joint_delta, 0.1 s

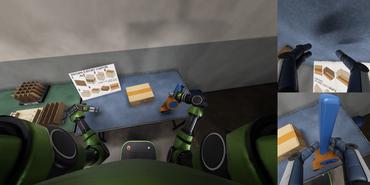R joints 25 -8 131 51 -94 77, 501 -294 250, 64 -8 -76, -16 -99 -3, 16, tips 0 -18 145, 12 17 146, -12 15 147. L joints 41 -4 101 13 -64 -145, 458 420 61, 35 -45 -83, 42 86 -29, 64, tips 0 41 145, 12 -40 147, -12 -40 147. Torso joints 696. Base. Head 0 57. Camera 103 0 889, 54 0 -84, 0 -100 0

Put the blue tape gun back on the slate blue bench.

R636540406601484457485t500522491i500477490m500487495 L500500500500500500501t500500500i500500500m500500500 B500500500 E501500
